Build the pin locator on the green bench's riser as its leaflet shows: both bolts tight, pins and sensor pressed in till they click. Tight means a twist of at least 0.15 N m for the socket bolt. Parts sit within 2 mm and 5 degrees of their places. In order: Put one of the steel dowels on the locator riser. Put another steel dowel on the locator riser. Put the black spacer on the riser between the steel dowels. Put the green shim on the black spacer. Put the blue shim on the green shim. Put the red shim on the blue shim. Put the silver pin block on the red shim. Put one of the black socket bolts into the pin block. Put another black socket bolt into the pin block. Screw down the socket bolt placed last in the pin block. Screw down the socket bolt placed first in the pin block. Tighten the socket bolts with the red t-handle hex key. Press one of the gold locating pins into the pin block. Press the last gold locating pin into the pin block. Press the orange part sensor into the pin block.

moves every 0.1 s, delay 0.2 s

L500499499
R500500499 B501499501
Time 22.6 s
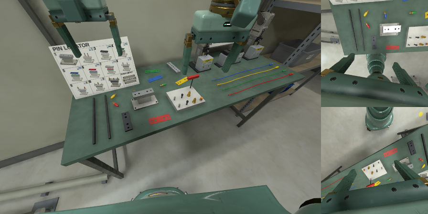C550 R533542321500600500400500492110e600504296 L457536333500600500600500508110e406497284

B503495503
B506490506
B509485508
B512480511
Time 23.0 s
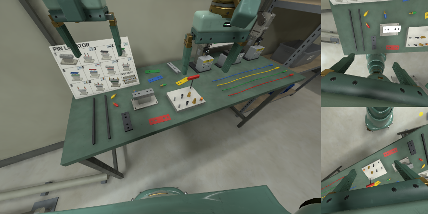C550 R533542321500600500400500492110e600504296 L457536333500600500600500508110e406497285

B516476514
B518472517
B520468519
L501500500 B522465520
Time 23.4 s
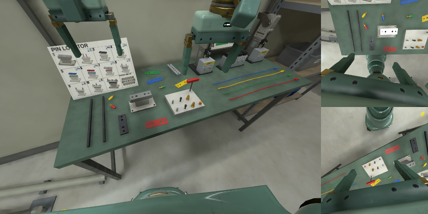C550 R533542321500600500400500492110e600504296 L457536333500600500600500508110e406497285

B524462521
B525461522
B526460523
B527459524
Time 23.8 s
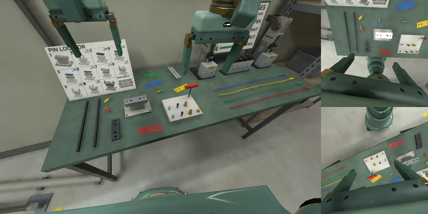C550 R533542321500600500400500492110e598504294 L457536333500600500600500508110e404497284

B527459524
B526460524
B525461522
B523463521
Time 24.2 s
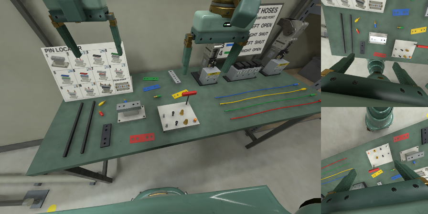C550 R533543321500600500400500492110e598504294 L457536333500600500600500508110e404497284

B521466520
B520469518
B518472516
B515477513
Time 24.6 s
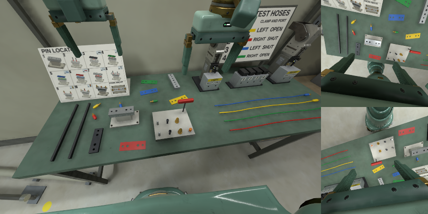C550 R533543321500600500400500492110e598504294 L457536333500600500600500508110e404497284

B512481511
B509486508
B505491505
hold
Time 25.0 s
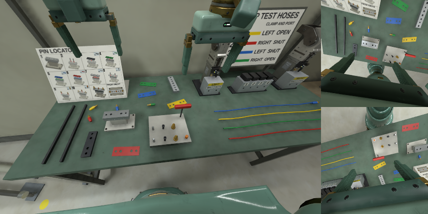C550 R533543321500600500400500492110e599504296 L457536333500600500600500508110e405497284

hold
hold
hold
hold
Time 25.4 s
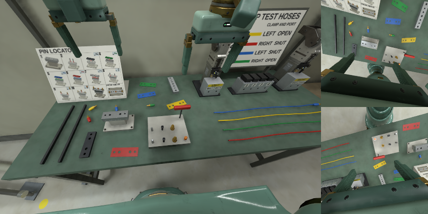C550 R533542321500600500400500492110e600504296 L457536333500600500600500508110e406497285

hold
hold
R509507499500505500500 L505510496500506500460
R520516499500511500500 L512523492500512500460
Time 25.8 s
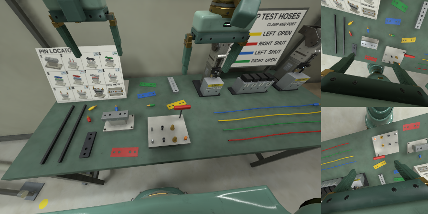C550 R533543321500600500400500492110e600504296 L457536333500600500600500508110e406497285

R531526500500516500500 L519536488500518500460
R539533500500521500500 L524544485500523500460
R543536499500524500500 L526549484500526500467
R544537499500524500500 L526551483500527500500
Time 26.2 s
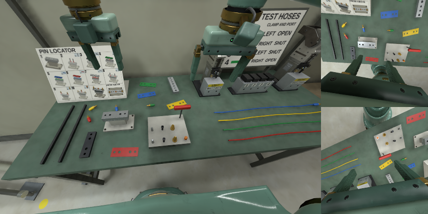C550 R543551321500600500400500510110e607509293 L463548330500600500599500487052e404502287

R542535500500523500500 L526550483500527500500
R539532500500522499500 L526551483500528500500e510541517
R530525499500517499500 L526551483500528500500e513545516
R520517499500511499500 L526551483500527499500
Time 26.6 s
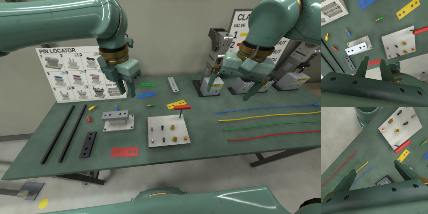C550 R561567321499600500410499544110e621521283 L474569323499600500586501449033e406516294

R510508499500505500500 L525549483500525499500
L523546484500524500500
L518535488500519500500
L512524492500512500500
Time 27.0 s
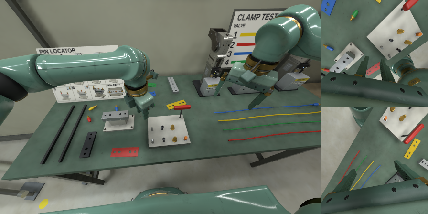C550 R569573320499600500418499557110e627526277 L485591315500600500560500420033e413535300

L505512496500506499500
L501503498
hold
hold
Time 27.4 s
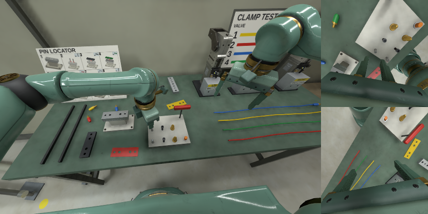C550 R569573320499600500417500556110e627526277 L489600313500600500546500411033e417545301

R500500500 L502508501
L505516502
L506520502
L505520501
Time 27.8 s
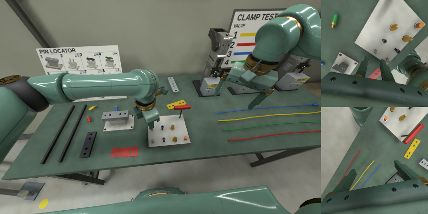C550 R569573321499600500417500556110e627526277 L490603313500600500546500411033e418546302

L503519501e504518498
L501517500
L501514500500500500500
L500512499
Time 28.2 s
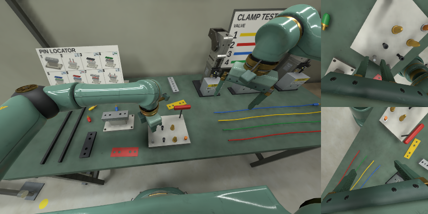C550 R569573321499600500417500556110e627526277 L492612314500600500546500411033e420554301

L500507499
hold
L500500500
L500500500500500500467
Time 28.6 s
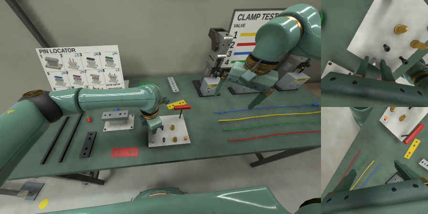C550 R569573321499600500417500556110e627526277 L492615313500600499546499411033e421556300

hold
hold
hold
hold
hold
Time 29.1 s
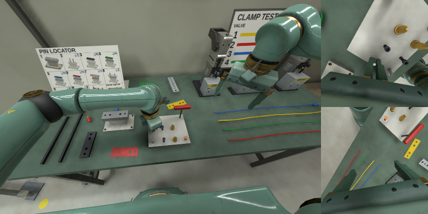C550 R569573321499600500417500556110e627526277 L492616314500600499546499411009e421556300

L500488499
L499474500
L496463502500501500500
L491458504500503500500
L478464510500507500500
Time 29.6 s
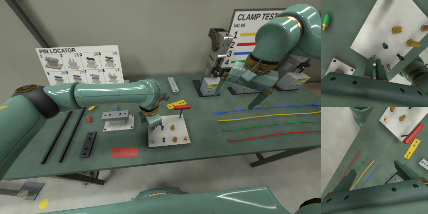C550 R569573321499600500417500556110e627526277 L492608314500600500546500411009e420552301

L464475516500511501500e472490491
L454484521500514500500
L450489523500516500500
L451491523500515501500
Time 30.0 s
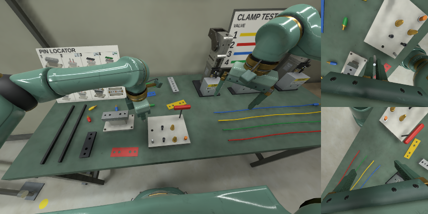C550 R569573321499600500417499556110e627526277 L478594321501600500531500405009e408543298

L454491521500514501500
L464493516500511501500
L476495511500508501500
L488497505
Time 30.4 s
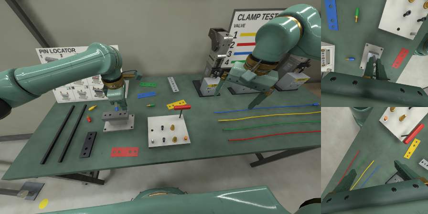C550 R569573321499600500417499556110e627526277 L460591329501600500513500401009e399544293

hold
hold
hold
hold
L499503496
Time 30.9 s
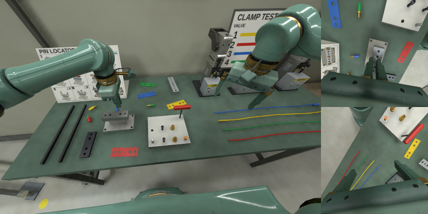C550 R569573321499600500417500556110e627526277 L456590331500600500508500400009e396544291

L497507493
L496508492
L497506493
L498505496
L499506498
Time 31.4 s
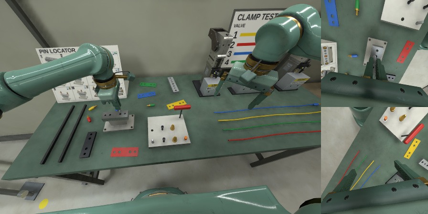C550 R569573321499600500417500556110e627526277 L455593329500600500508500400009e394545290

L500506499
L500505499e500508499
L500503500
hold
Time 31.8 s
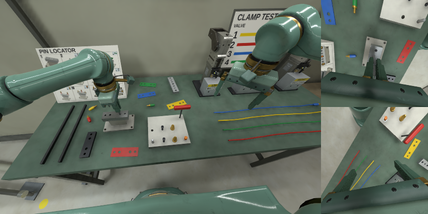C550 R569573321499600500417500556110e627526277 L454595328500600500508500400009e394547289

hold
hold
L500504499
L500508499
L500508500
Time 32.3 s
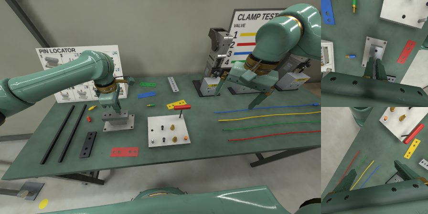C550 R569573320499600500417500556110e627526277 L454596328500600500508500400009e394549289

L500505500
hold
hold
hold
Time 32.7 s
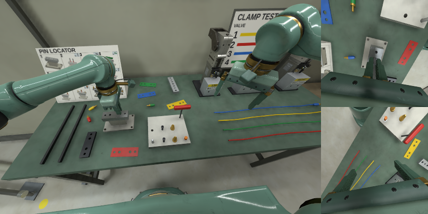C550 R569573320499600500417500556110e627526277 L454599328500600500508500400009e394550289

L500501499500500500524
hold
L500501500
hold
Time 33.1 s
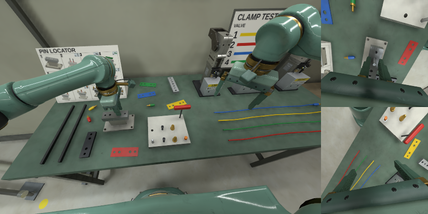C550 R569573320499600500417500556110e627526277 L454599328500600500508500400033e394550289

hold
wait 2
L500486499
L502475498
L512478491
